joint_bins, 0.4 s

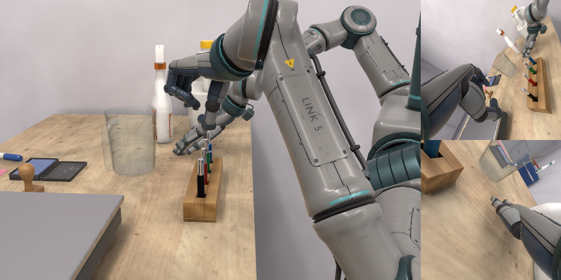R joints 146 26 43 112 -66 -53 61, 530 -61 -4, 1 -20 -98, 92 39 -8, 23, tips 56 104 74, 27 137 95, 5 147 100, -17 142 93, -40 120 81. L joints 151 101 85 123 -41 -99 27, 388 318 208, 38 -6 -92, -78 52 -35, 15, tips 18 -24 104, 17 -72 105, 6 -36 87, -9 -32 78, -18 -32 70. Torso joints 655. Camera 71 908 381, 41 -86 -30, -90 -43 0

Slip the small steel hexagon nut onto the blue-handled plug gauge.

122 129 138 103 147 128 111 68 128 128 128 128 129 128 127 131 125 128 128 128 128 128 128 128 128 128 128 128 128 128 42 128 128 128 128 128 128 128 128 128 128 128 128 128 128 128 128
